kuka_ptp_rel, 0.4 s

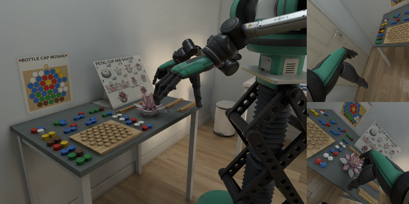R joints 3 28 -25 128 -11 -97 61, 411 -213 192, 6 -4 -100, 84 -54 8, 71, tips 15 -12 123, 15 105 124, 6 44 74, -10 40 66, -22 39 59. L joints 12 93 -28 136 36 -52 69, 415 293 276, 14 1 -99, -99 -4 -14, 96, tips 15 12 123, 21 -106 124, 4 -106 125, -13 -107 122, -28 -104 102. Torso joints 358. Base. Camera 509 880 476, -4 -95 -32, -100 4 1

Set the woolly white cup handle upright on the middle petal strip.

R: PTP_REL {A1 -4.17, A2 4.17, A3 2.53, A4 0.99, A5 4.07, A6 6.85, A7 -2.32}
R: GRIP(47.3)
R: SET_thumb({thumb_x -0.4, thumb_y 16.4, thumb_z -0.3})
R: SET_index({index_x 0.1, index_y -19.0, index_z -6.0})
L: PTP_REL {A1 0.00, A2 -0.03, A3 0.01, A4 0.02, A5 -0.01, A6 -0.05, A7 -0.01}
